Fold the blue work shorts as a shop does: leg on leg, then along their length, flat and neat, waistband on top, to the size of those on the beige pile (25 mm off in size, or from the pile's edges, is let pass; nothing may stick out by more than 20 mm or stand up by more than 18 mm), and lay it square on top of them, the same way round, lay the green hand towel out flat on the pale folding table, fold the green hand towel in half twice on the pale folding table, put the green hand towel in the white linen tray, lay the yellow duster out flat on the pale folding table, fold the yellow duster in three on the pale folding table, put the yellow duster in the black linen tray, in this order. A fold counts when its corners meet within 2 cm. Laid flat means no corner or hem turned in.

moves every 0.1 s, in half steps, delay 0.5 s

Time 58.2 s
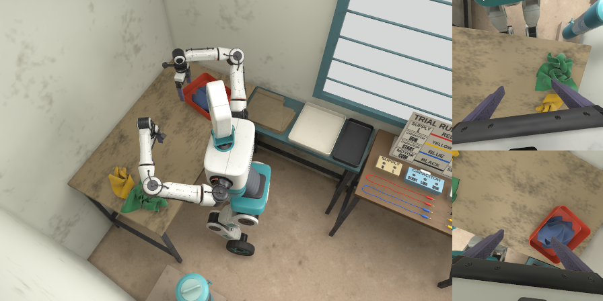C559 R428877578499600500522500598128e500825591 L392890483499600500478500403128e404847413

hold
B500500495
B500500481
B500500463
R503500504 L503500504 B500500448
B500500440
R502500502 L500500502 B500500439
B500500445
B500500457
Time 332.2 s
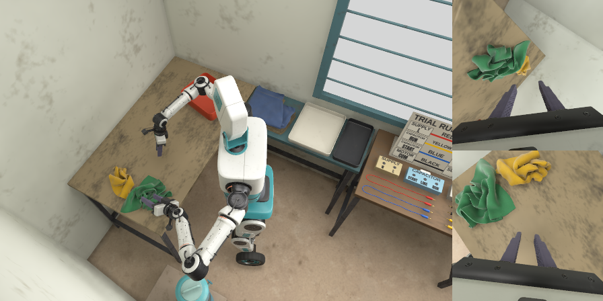C559 R385925504478596484470509595035e455851565 L386907422426544551433451445060e459847323

L502502498500498498500
L500500500
hold
R497500496 L501500504500500500496
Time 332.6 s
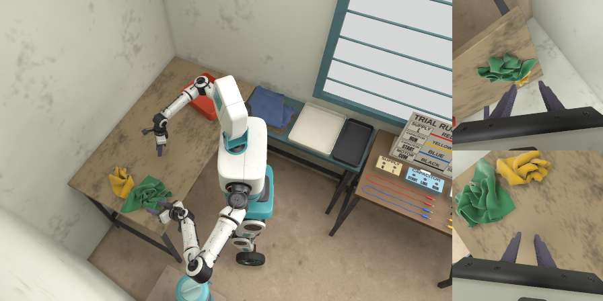C559 R385926504478596484470509595035e455851565 L391912415425551541439469427060e461847322

R483508470504500497500 L518508526504492497500
R467516442507500493500 L540516551508482497493
R463520431507500491500 L548522562509478495500e421546564
R464518435507502493500 L545522560511478494494
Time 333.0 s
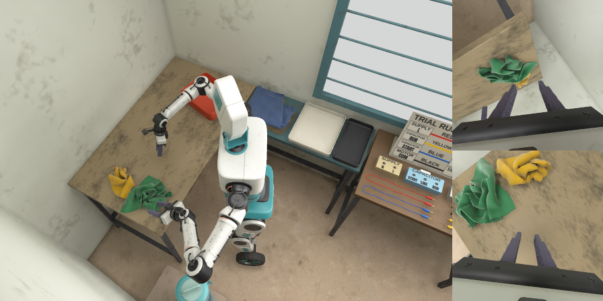C559 R385926504478596484470509595035e455851565 L391913415425552540440471426060e461847322

R467518442507502495500 L541522557511476494500
R472518446507500495500 L538526551509476495496
R477520455507500493500 L531530542509476493500e456560583
R481520464507500493500 L523530535509478495500
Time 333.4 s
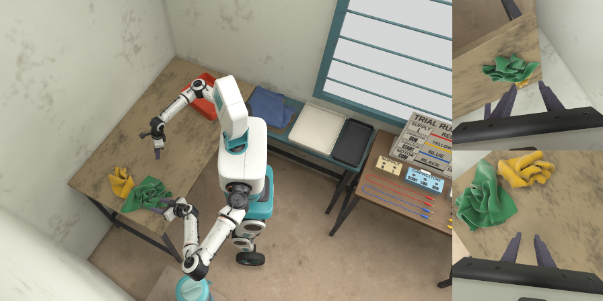C559 R381928496482598487470507595035e446853554 L397915422422552535446475420053e450853330

R486520472505500495500 L519530530508484497500
R488520475504500497500 L516530528504490497496
R491520479 L514530526502494498500
R491520483502500498500 L512534525502494498500
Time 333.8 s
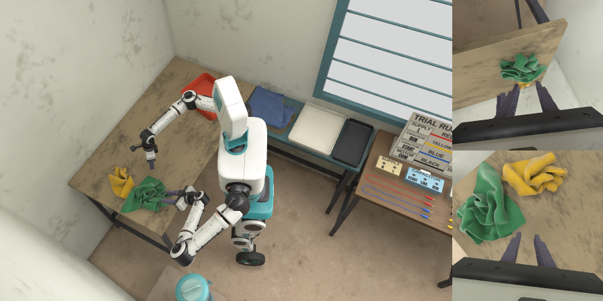C559 R375931485487599492471504596035e439854541 L404919433420553527458482411045e440864344

R492522485502500498500 L509536521504494497500e501528534
R494522485502500498500 L509536519504494497495
R495522491504500497500 L504538514502494498500
R497520494 L499536510502494498500
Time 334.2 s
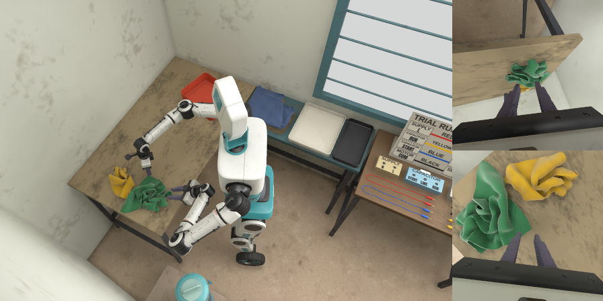C559 R371936477492600496471501596035e434857526 L409927440418555519470489405041e436877360

R500514498 L499524504
hold
hold
hold
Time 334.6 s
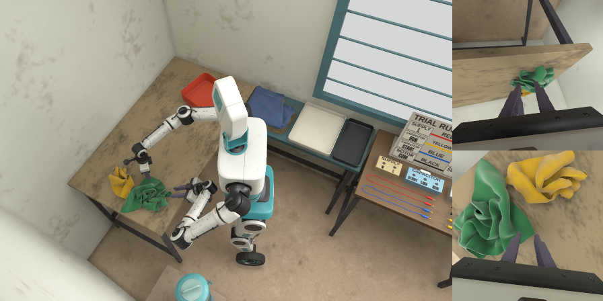C559 R370940475494600497471501596035e433859520 L411934444418556516474491404036e437882365

R498510498 L486512502
R498522498 L473524506500500500504e499496504
R500526498 L469528509
R500520500 L473524508
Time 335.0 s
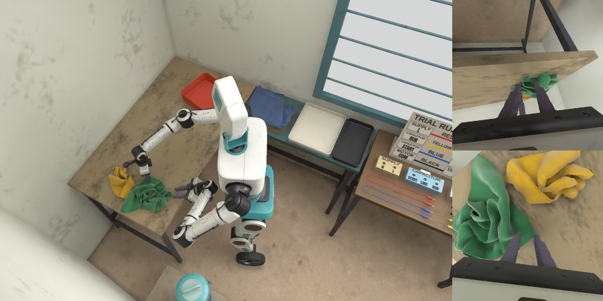C559 R369943474494600498471500596035e433860517 L411939446419556515477492403036e438885367

R502516498 L479518505
R500514498 L482514503
R500510500 L488510502
R500506500 L494506503
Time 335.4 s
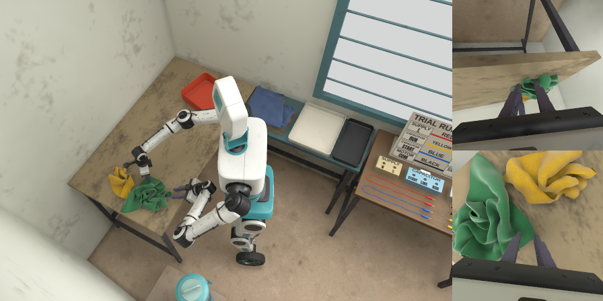C559 R369946474494600498471500596035e434862516 L407942447418556514477492403036e438885368

L496502503
R500506500 L498502500500500500503
hold
hold
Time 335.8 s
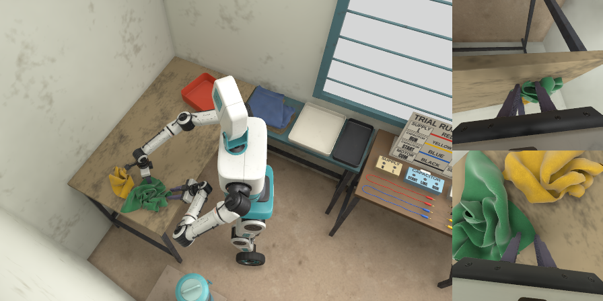C559 R369950473494600498471500596035e434864515 L402946447418556514477492403040e438885368

R500506500500500500494 L500500500500500500492
hold
hold
R500506502502500500500
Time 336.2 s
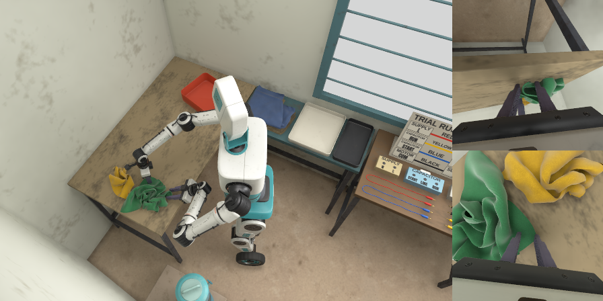C559 R369950473494600498471500596035e434864514 L402946448418556515477492403040e438885369

R500506502502500500494 L500500500500500500494
hold
hold
R500506502500500500494 L498502500500500500493
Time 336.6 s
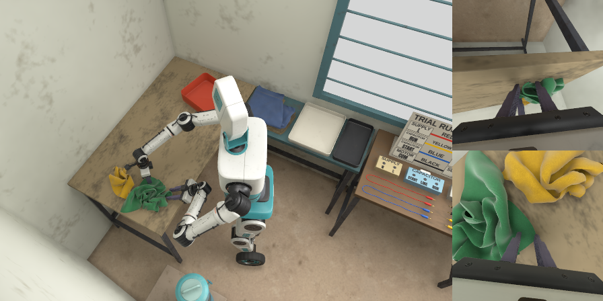C559 R369950473494600498471500596030e434864514 L402946448418556515477492403032e438885369

hold
L500500500
hold
R500506502502500500493 L500500500500500500494
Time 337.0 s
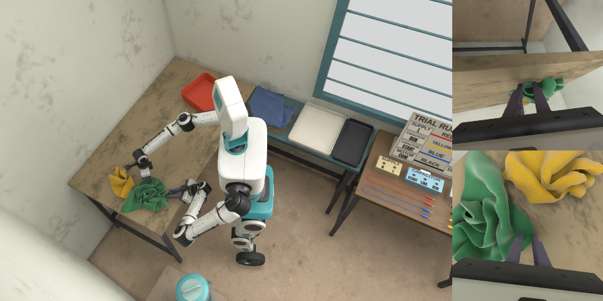C559 R369950473494600498471500596024e434864514 L402946448418556515477492403026e438885369

hold
hold
hold
hold
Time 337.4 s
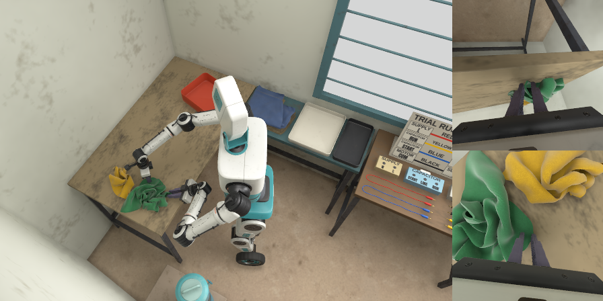C559 R369950473494600498471500596018e434864514 L402946448418556515477492403019e438885369

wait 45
R500506502500500500496 L498500500500500500495
hold
hold
L500502500500500500504
hold
hold
R501506504500500500495 L500500500500500500495
hold
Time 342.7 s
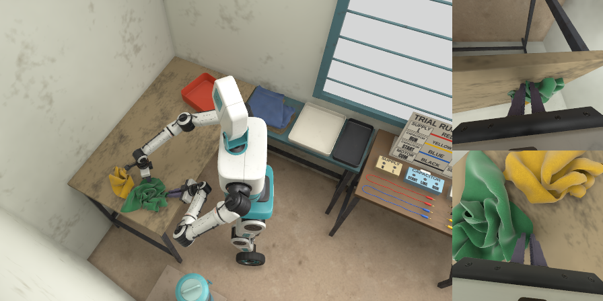C559 R369950473494600498471500596007e434864514 L402946448418556515477492403006e438885369

hold
hold
hold
hold
hold
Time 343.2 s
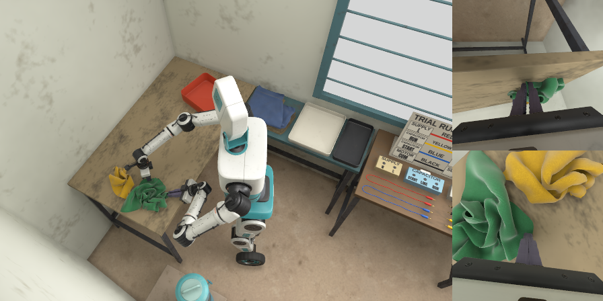C559 R369950473494600498471500596000e434864514 L402946448418556515477492403007e438885369

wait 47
R501488504502500500510
R501470506502500500520
R499462504
R500468502500500500534e496478511
R500480500
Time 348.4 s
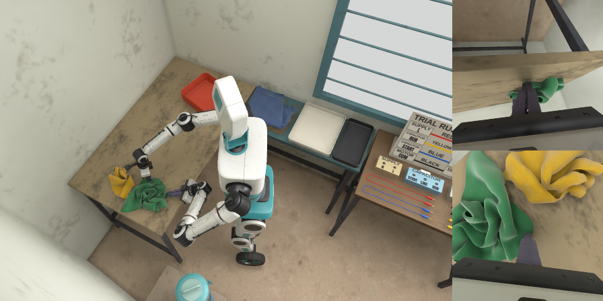C559 R369950473494600498471500596000e434864514 L402946448418556515477492403003e438885369

R500488498500500500518
R501492496
R501494494
hold
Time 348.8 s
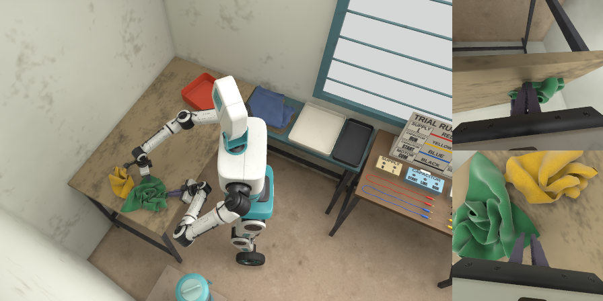C559 R369944474494600499471500596030e433860517 L402946448418556515477492403003e438886369

hold
hold
R496512511499500496496
R491524520497500492491
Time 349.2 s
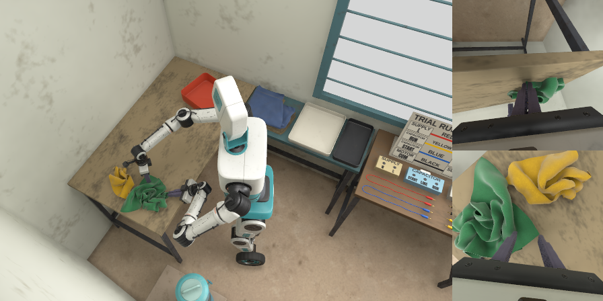C559 R369941473494600499471500596057e433859517 L402946448418556515477492403003e438886369

R491528520497500492500
R494526513499500492500
R497524507499500496500
R498520500
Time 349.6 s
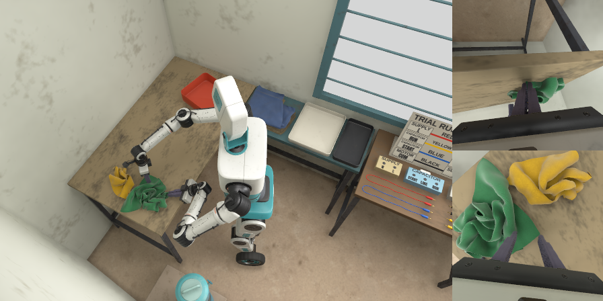C559 R369941473494600499471500596057e433859516 L402946448418556515477492403003e438885369

R498516502
R500512500
R500506500
hold
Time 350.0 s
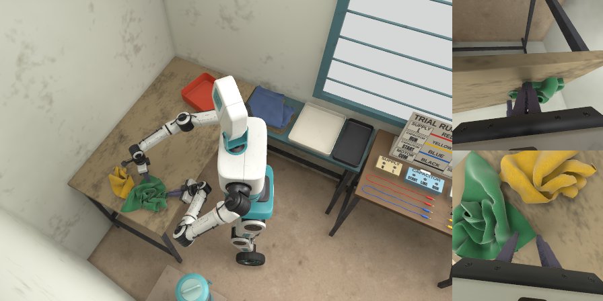C559 R368947477501600497471503596048e434862510 L402946448418556515477492403003e438886369

hold
R500502500500500500495
hold
hold
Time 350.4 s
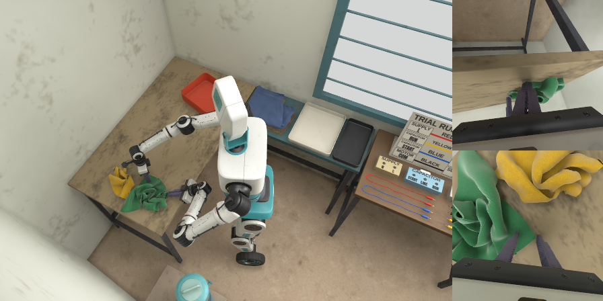C559 R368950477500600497471503596048e434864509 L402946448418556515477492403003e438885369

hold
hold
hold
hold
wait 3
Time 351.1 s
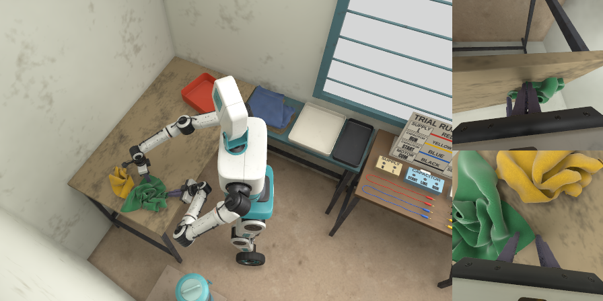C559 R368950477500600497471503596043e434864509 L402946448418556515477492403003e438886369

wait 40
R500502498500500500494
hold
R501502496500500500490
R503502493
R503502491500500500493
R503502491
R503502491500500500494
R502502490
R502502490500500500495
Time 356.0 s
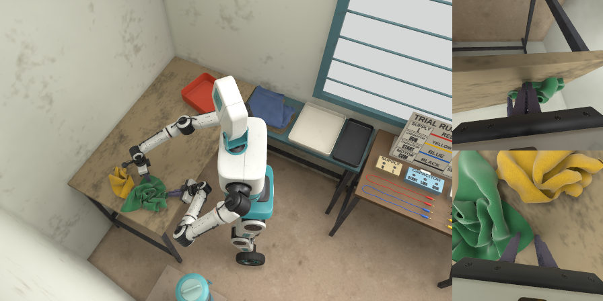C559 R368950476500600497471503596033e434864509 L402946448418556515477492403003e438886369

R502502490
R503502491500500500495
R503502491
R503502493500500500497
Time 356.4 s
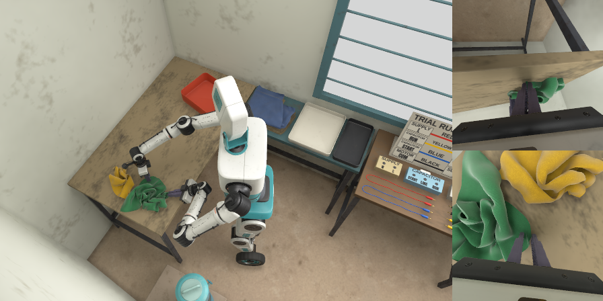C559 R368950475500600497471503596020e434864508 L402946448418556515477492403003e438886369

hold
R502502498500500500503
R502502498500500500497
hold
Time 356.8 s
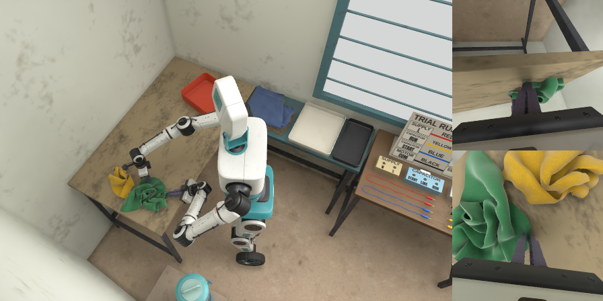C559 R369950473500600497471503596010e434864507 L402946448418556515477492403003e438886369

R500502498500500498497
hold
R500502498500500500500
hold
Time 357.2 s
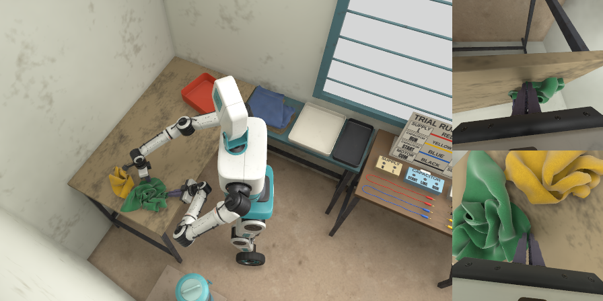C559 R369950472500600497471503596006e434864508 L402946448418556515477492403003e438886369

hold
R500502500500500500508
R500502500500500500490
hold
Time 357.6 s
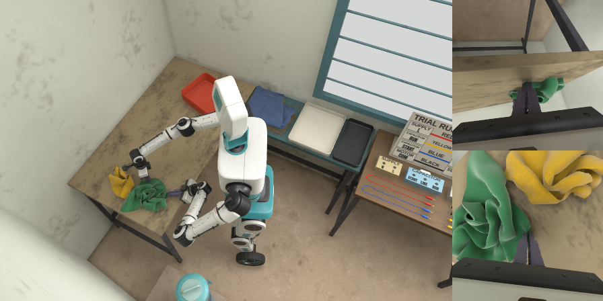C559 R369950472501600497471503596005e434864506 L402946448418556515477492403003e438886369

hold
hold
hold
hold
R502480502499506504500 L498480498496504501500e488482500
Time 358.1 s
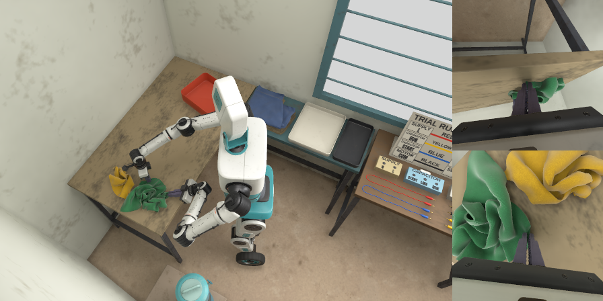C559 R369950472500600497471503596004e434864506 L402946448418556515477492403003e438886369

R503456504497510509500 L498460498490506501500
R505444507496510511500e497466577 L498450498486508502500
R507444507494510511500 L497448494486508502500
R509444507495512509500 L497448492488508502500
R509442509495512509500 L497446492486510502500
R512440510494514511500 L495444491482512503500e481454493
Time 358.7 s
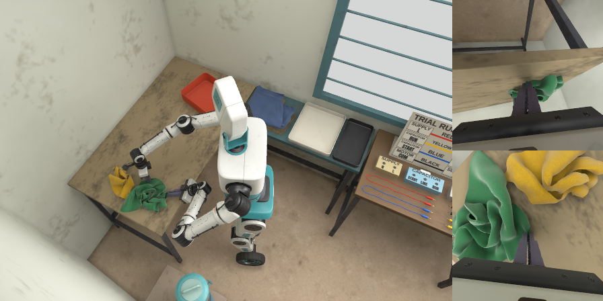C559 R369945472497600496474503597004e434862514 L402942448418556515474489404003e436882368

R514440514492518511500 L492442489480514501500
R515436518492520513500 L492440487478516499500
R517434520492520513500e521470558 L493436483478516499500
R520434523492522513500 L491434479478516501500
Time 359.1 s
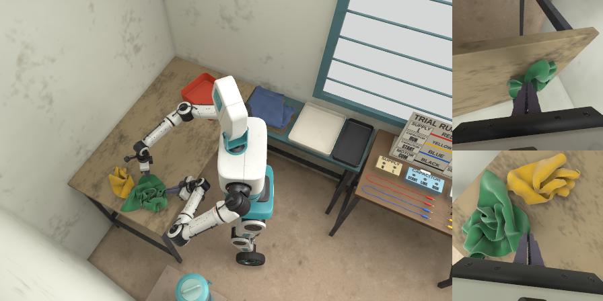C559 R371933474488599493482505598004e434855528 L401931446419556515468479408003e433876366

R522436527492522511500 L489436479478518501500
R523434529492520511500 L489436477478518501500e500432472
R523432529492520513500 L488432475478516501500
R525430529492520513500e531466544 L488432475478516499500
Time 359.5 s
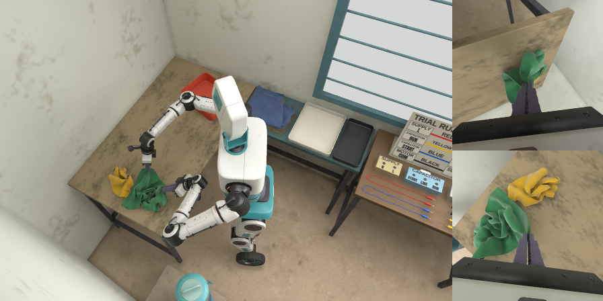C559 R374919477476597490495509599004e439849542 L400917443420558515458465417003e430863363

R524430527492520513500 L489434477478516499500
R522434523492520513500 L489434479478516501500
R519436519492520513500 L491434479478516501500
R519434517487522510500 L491434479480516503500
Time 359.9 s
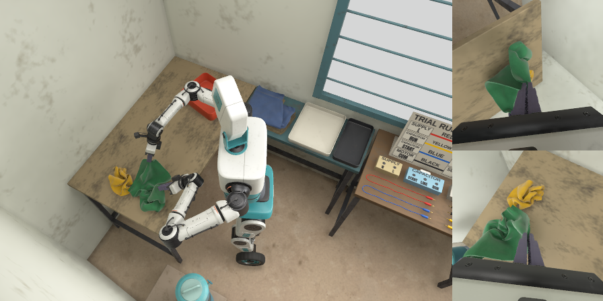C559 R379904484464593488509516598004e445844554 L397903438422560516448451430003e430849356

R520436515483522509500 L491434481483516507500
R520436513479522509500 L491434481485518508500
R518434511479522509500 L493434481485518508500e535460466
R518434511479522509500e530480522 L495434481485518508500
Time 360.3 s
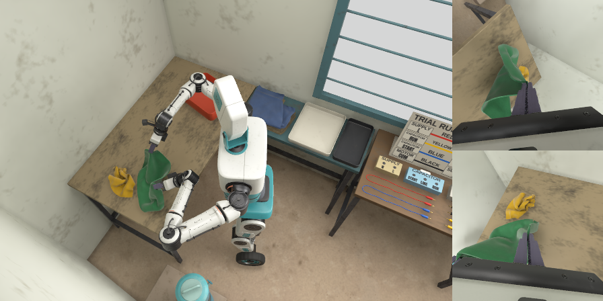C559 R384889489453587489522524595004e452838562 L395889434424563516440441446003e434836350

R518434511479522509500 L497436480485516508500
R518434511479522509500 L499434480485516508500
R518436510481522509500 L499434478485518508500
R518434510479522509500 L501434478485518508500
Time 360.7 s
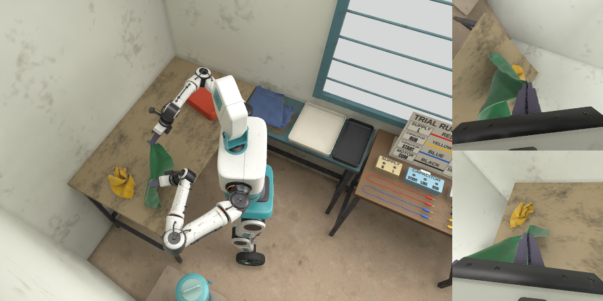C559 R388875492444582485535539585004e458836568 L394874429423561518437432462003e440827343

R519434507479522509500 L503434477485516508500
R520436509479522509500 L503434477485516508500
R519436507479522509500 L502436475485518508500
R519436507479522509500e515476504 L504438475485518508500e539490476
